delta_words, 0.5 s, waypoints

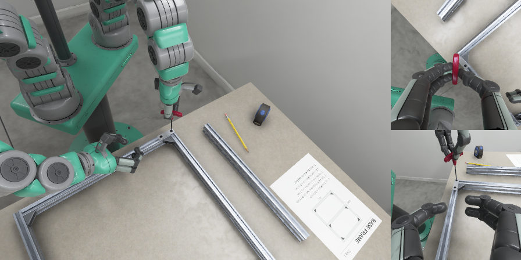R -106 667 371, 59 50 63, 73 0 -69, 30, tips 0 -24 129, 12 23 131, -12 23 130. L -5 639 482, 3 100 3, -14 4 -99, 4, tips 0 10 145, 12 -11 146, -12 -11 146. Camera 786, 9 83 55, 99 -11 0

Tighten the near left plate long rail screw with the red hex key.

R right 0 open 1i500500500m500500500 L down 3 close 4t500472483i500527485m500525487
